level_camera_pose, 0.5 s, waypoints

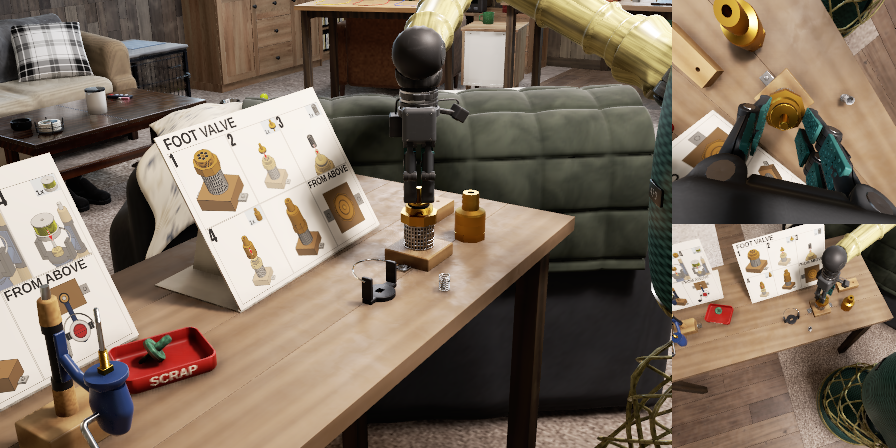R 129 448 1292, 1 100 0, -8 0 -100, 44. Base. Camera 1382, -1 37 93, 100 3 0
R532612573501600500492500400044 B500500500

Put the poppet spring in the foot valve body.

R533602569500600500492500400044
